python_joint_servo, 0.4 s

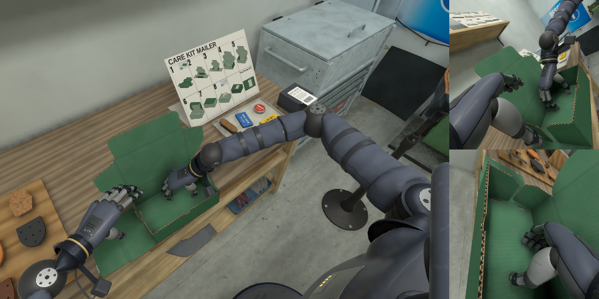R joints 80 28 -100 89 72 -38 14, 571 -10 838, 1 1 -100, 59 81 1, 59, tips 17 9 124, 21 83 125, 4 83 125, -12 83 122, -28 85 109. L joints 47 57 -49 100 123 -40 -57, 553 154 973, 23 -53 -81, -34 74 -58, 96, tips 15 12 123, 21 -106 124, 4 -106 125, -12 -107 122, -28 -105 102. Torso joints 670. Base. Camera 205 178 1578, 44 -46 -78, -69 -72 4
right.servo_j([1.397, 0.485, -1.754, 1.545, 1.254, -0.659, 0.251])
right.gripper.move(0.059)
right.move_thumb(0.017, 0.009, 0.124)
right.move_index(0.021, 0.083, 0.125)
right.move_middle(0.004, 0.083, 0.125)
right.move_ring(-0.012, 0.083, 0.122)
right.move_little(-0.028, 0.085, 0.109)
left.servo_j([0.814, 0.999, -0.863, 1.738, 2.138, -0.692, -0.993])
left.gripper.move(0.096)
left.move_thumb(0.015, 0.012, 0.123)
left.move_index(0.021, -0.106, 0.124)
left.move_middle(0.004, -0.106, 0.125)
left.move_ring(-0.012, -0.107, 0.122)
left.move_little(-0.028, -0.105, 0.102)
torso.move(0.670)
base.move(0.000, 0.000, 0.000)

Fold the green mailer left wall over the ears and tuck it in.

right.servo_j([1.385, 0.497, -1.750, 1.562, 1.230, -0.651, 0.275])
right.gripper.move(0.058)
right.move_thumb(0.019, 0.012, 0.125)
right.move_index(0.021, 0.077, 0.125)
right.move_middle(0.004, 0.080, 0.125)
right.move_ring(-0.012, 0.084, 0.122)
right.move_little(-0.027, 0.085, 0.109)
left.servo_j([0.960, 1.062, -1.033, 1.806, 1.832, -0.582, -0.564])
left.move_little(-0.028, -0.106, 0.102)
